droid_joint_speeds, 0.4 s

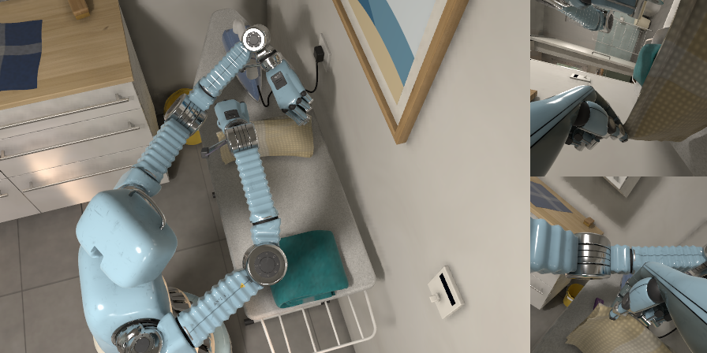R joints 108 4 -49 73 86 -65 3, 380 364 1091, -1 -1 -100, 1 100 -1, 0, tips 17 79 126, 19 93 127, 6 68 80, -10 65 58, -22 62 51. L joints 63 65 3 61 104 -101 -93, 597 349 1092, 56 -1 -83, 0 100 -1, 0, tips 18 -81 126, 18 -96 127, 7 -71 80, -10 -64 58, -22 -62 51. Torso joints 309. Camera 289 -427 2337, 11 44 -89, 97 -26 -1

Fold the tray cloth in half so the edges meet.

[0.04, -0.08, 0.01, -0.14, 0.01, 0.01, -0.07, 1.00, 0.000, 0.000, 0.000, 0.000, 0.000, 0.000, 0.000, 0.000, 0.000, 0.000, 0.000, 0.000, 0.000, 0.000, 0.000, 0.03, 0.02, 0.01, -0.11, -0.01, -0.03, -0.12, 1.00, 0.000, 0.000, 0.000, 0.000, 0.000, 0.000, 0.000, 0.000, 0.000, 0.000, 0.000, 0.000, 0.000, 0.000, 0.000, 0.000]
